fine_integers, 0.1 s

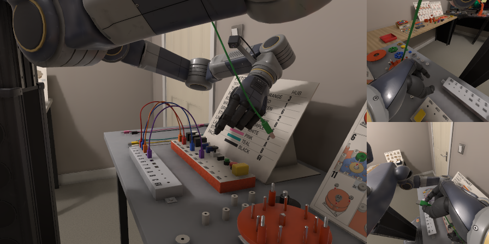R 263 -26 468, -68 18 -71, 25 97 0, 2, tips 15 35 124, 16 58 125, 7 45 62, -10 43 56, -22 41 51. L 351 -46 168, -55 15 -82, 26 97 0, 13, tips 15 -27 124, 15 -67 125, 7 -43 74, -10 -40 66, -22 -39 60. Base. Camera 210 -639 316, 10 97 -22, 100 -10 0
26341,-2581,46785,-2972,-23463,-1230,187,1545,3472,12385,1578,5800,12529,656,4517,6249,-994,4294,5573,-2168,4138,5115,35105,-4628,16773,-3292,-25136,-1105,1290,1518,-2707,12441,1517,-6673,12543,654,-4322,7423,-973,-3972,6648,-2157,-3866,5985,0,0,0

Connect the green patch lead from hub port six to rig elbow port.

25985,-2489,47050,-3071,-23442,-1277,0,1803,5230,11786,1842,4149,11906,653,4518,6239,-1003,4328,5519,-2103,4058,5147,35020,-4931,16632,-3262,-25171,-1076,1241,1527,-2750,12441,1506,-6681,12540,649,-4322,7432,-967,-3968,6598,-2125,-3855,5928,-4,5,1
